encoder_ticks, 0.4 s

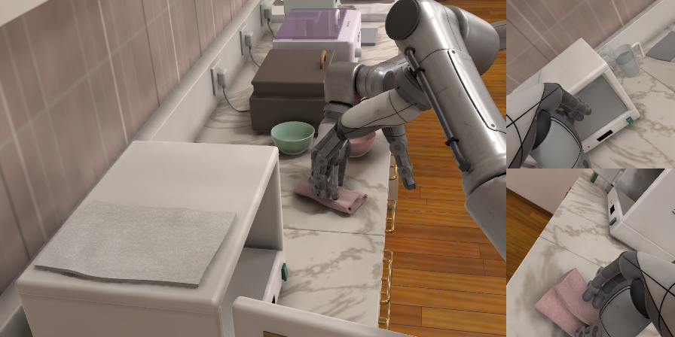R joints 50 49 -54 111 76 -60 -12, 599 -104 27, 0 -1 -100, 26 97 -1, 33, tips 14 26 134, 25 75 135, 6 75 135, -11 76 131. L joints 56 71 -22 124 -109 98 -125, 514 253 273, 0 0 -100, -100 0 0, 104, tips 9 10 133, 25 -112 135, 6 -113 135, -11 -113 131. Torso joints 748. Camera 468 1031 740, 23 -84 -50, -97 -22 -7
2613,2604,1437,3311,2910,1367,1909,33,14,26,134,25,75,135,6,75,135,-11,76,131,2684,2861,1796,3463,806,3167,627,104,9,10,133,25,-112,135,6,-113,135,-11,-113,131,748

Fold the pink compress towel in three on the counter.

2612,2603,1436,3309,2910,1367,1909,33,15,26,134,24,75,136,6,75,135,-11,76,131,2685,2860,1795,3462,805,3167,626,104,9,10,133,25,-112,135,6,-113,135,-11,-113,131,748
